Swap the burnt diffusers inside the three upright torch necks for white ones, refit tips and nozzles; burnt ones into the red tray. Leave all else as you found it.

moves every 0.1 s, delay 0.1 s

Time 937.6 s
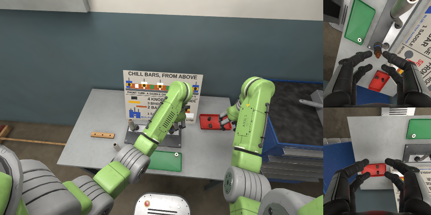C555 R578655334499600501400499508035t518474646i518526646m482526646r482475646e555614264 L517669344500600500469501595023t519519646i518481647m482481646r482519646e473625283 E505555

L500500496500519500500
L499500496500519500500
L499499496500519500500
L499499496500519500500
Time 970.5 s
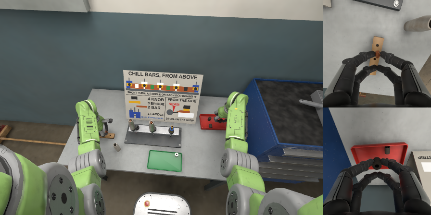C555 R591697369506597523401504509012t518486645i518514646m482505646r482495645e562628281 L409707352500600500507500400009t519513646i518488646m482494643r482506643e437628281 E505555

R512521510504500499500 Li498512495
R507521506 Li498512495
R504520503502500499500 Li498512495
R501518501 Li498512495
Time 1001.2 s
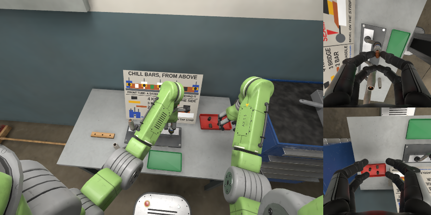C555 R577654334500600500400500509039t518473646i518528646m482528647r482473646e555614263 L507667343500600500507500400009t519513646i518488646m482494643r482506643e468622279 E505555

Li497512495
Li497512495
Li497512495
Li497512495
Li497512495
Li497512495
Li497512495
Li497512495
L498500500i497512495
Li497512495
L499501499i496512495
L499501499i496512495
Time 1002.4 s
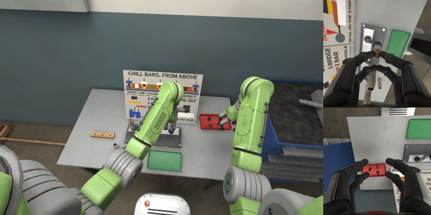C555 R577654334500600500400500509039t518473646i518528646m482528647r482473646e555614263 L507667343500600500507500400009t519513646i518488646m482494643r482506643e468622279 E505555

Li496512495
L499500499i496512495
Li496512495
L499501499i496512495
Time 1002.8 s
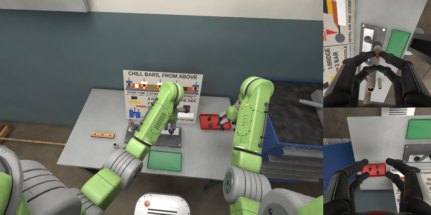C555 R577654334500600500400500509039t518473646i518528646m482528647r482473646e555614263 L507668343500600500507500400009t519513646i518488646m482494643r482506643e468622279 E505555

Li496512495
L499499499i496512495
Li496512495
Li496512495
Li496512495
Li496512495
Li496512495
Li496512495
L499499499500503500500i496512495
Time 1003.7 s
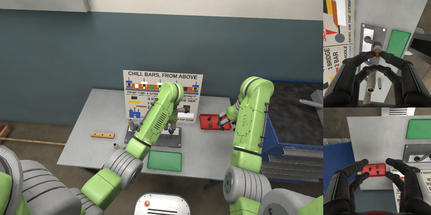C555 R577654334500600500400500509039t518473646i518528646m482528647r482473646e555614263 L507668343500600500507500400009t519513646i518488646m482494643r482506643e468622279 E505555

L499499500500507500500i496512495
L499499500500512500500i496512495
L499499501500517500500i497512495
L500500502500519500500i497512495
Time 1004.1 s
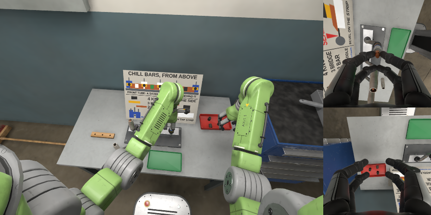C555 R577654334500600500400500509039t518473646i518528646m482528647r482473646e555614263 L507668344500600500497500400009t519513646i518488646m482494643r482506643e468622279 E505555

L500499502500520500500i497513494
L500499502500520499500i497512495
L500499502500519499500i497513494
L500499502500519500500i497513495
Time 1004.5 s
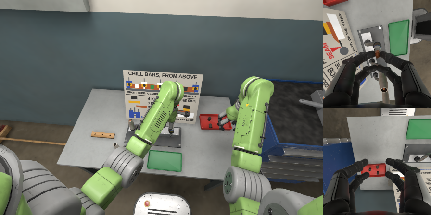C555 R577654334500600500400500509039t518473646i518528646m482528647r482473646e555614263 L508668345500600500468500405009t519513646i518488646m482494643r482506643e468621280 E505555

L501499501500519500500i497513495
L501499501500519500500i497512495
L501499501500520500500i497513495
L501498501501520500500i497513494
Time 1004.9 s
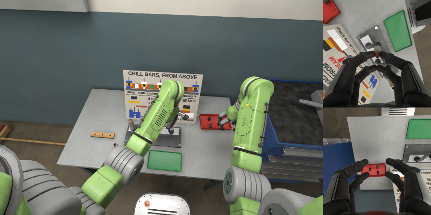C555 R577654334500600500400500509039t518473646i518528646m482528647r482473646e555614263 L508668346500600500442500419009t519513646i518488646m482494643r482506643e469619281 E505555

L502498501501519500500i497513494
L502499501500519500500i497513494
L502499501500519500500i497512495
L502499501500519499500i497512495
